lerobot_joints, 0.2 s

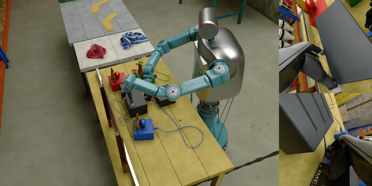R joints 71 13 -81 78 77 -46 -56, 520 77 831, 38 11 -92, -27 96 0, 0, tips 19 37 105, 19 53 107, 6 44 63. L joints 80 13 -55 49 58 -80 -30, 651 163 911, -8 35 -93, -56 76 33, 69, tips 16 12 123, 22 -100 126, 7 -43 74. Torso joints 281. Base. Camera 567 1312 2159, 0 -70 -71, -100 6 -6
{"right_j1.pos": 71.1, "right_j2.pos": 12.5, "right_j3.pos": -81.1, "right_j4.pos": 77.5, "right_j5.pos": 77.3, "right_j6.pos": -45.6, "right_j7.pos": -56.0, "right_grip.pos": 0, "right_thumb_x.pos": 18.6, "right_thumb_y.pos": 37.2, "right_thumb_z.pos": 104.6, "right_index_x.pos": 19.1, "right_index_y.pos": 52.9, "right_index_z.pos": 107.0, "right_middle_x.pos": 6.4, "right_middle_y.pos": 44.5, "right_middle_z.pos": 62.8, "left_j1.pos": 79.9, "left_j2.pos": 13.3, "left_j3.pos": -54.7, "left_j4.pos": 49.0, "left_j5.pos": 57.7, "left_j6.pos": -80.3, "left_j7.pos": -30.4, "left_grip.pos": 72, "left_thumb_x.pos": 15.6, "left_thumb_y.pos": 12.2, "left_thumb_z.pos": 123.0, "left_index_x.pos": 22.1, "left_index_y.pos": -100.2, "left_index_z.pos": 126.0, "left_middle_x.pos": 6.5, "left_middle_y.pos": -43.2, "left_middle_z.pos": 74.1, "t1.pos": 280.9, "forward.pos": 0.0, "left.pos": 0.0, "turn_left.pos": 0.0}

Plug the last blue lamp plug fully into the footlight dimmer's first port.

{"right_j1.pos": 71.1, "right_j2.pos": 13.1, "right_j3.pos": -81.2, "right_j4.pos": 79.2, "right_j5.pos": 76.4, "right_j6.pos": -45.6, "right_j7.pos": -54.6, "right_grip.pos": 0, "right_thumb_x.pos": 19.2, "right_thumb_y.pos": 49.0, "right_thumb_z.pos": 98.6, "right_index_x.pos": 21.6, "right_index_y.pos": 40.5, "right_index_z.pos": 99.2, "right_middle_x.pos": 6.4, "right_middle_y.pos": 44.6, "right_middle_z.pos": 62.8, "left_j1.pos": 80.3, "left_j2.pos": 12.5, "left_j3.pos": -55.0, "left_j4.pos": 46.8, "left_j5.pos": 58.0, "left_j6.pos": -80.3, "left_j7.pos": -32.5, "left_grip.pos": 71, "left_thumb_x.pos": 15.7, "left_thumb_y.pos": 12.2, "left_thumb_z.pos": 123.0, "left_index_x.pos": 25.7, "left_index_y.pos": -99.6, "left_index_z.pos": 126.5, "left_middle_x.pos": 6.5, "left_middle_y.pos": -43.2, "left_middle_z.pos": 74.2, "t1.pos": 280.8, "forward.pos": -0.2, "left.pos": 0.1, "turn_left.pos": 0.0}
